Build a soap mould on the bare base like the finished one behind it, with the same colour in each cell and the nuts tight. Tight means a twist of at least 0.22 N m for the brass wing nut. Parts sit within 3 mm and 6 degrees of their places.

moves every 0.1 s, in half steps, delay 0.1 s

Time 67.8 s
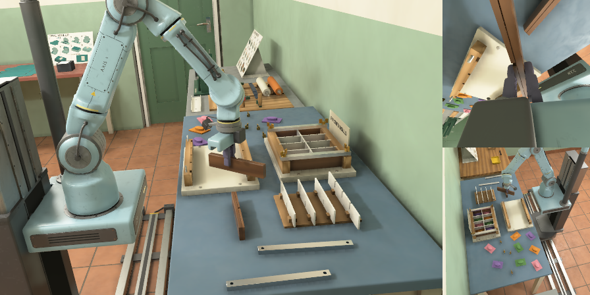C522 R498620514500600500450500414013e443509513

R451500561500444502500
R454502558500448502500
R466500543500460500500
R481502526500474500500
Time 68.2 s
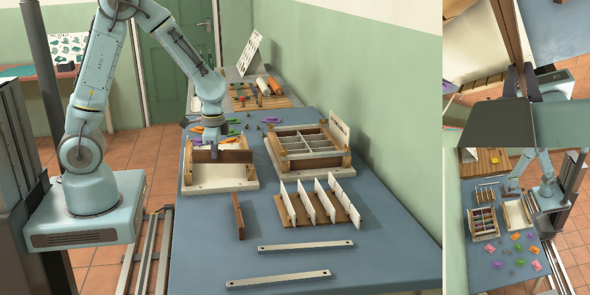C522 R487620528499600500492500400013e437506516

R491516514500486502500
R497528507
R500526502500500500500
R500516500
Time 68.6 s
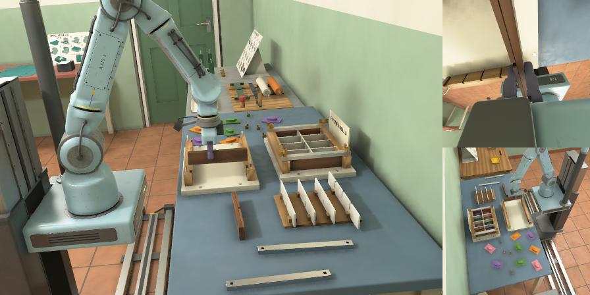C522 R484623532498600500505500400013e439507517

hold
hold
hold
R502504500502498498500
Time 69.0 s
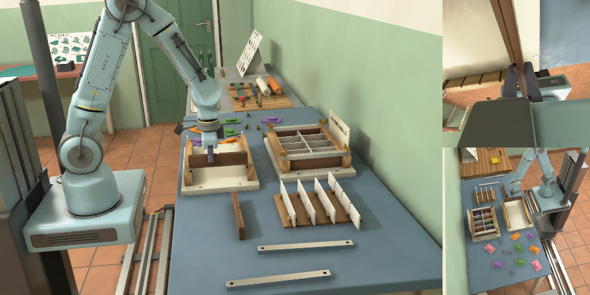C522 R484625532499600499505500400013e440508518

R502510500
R500512500
R500512500
R500510500
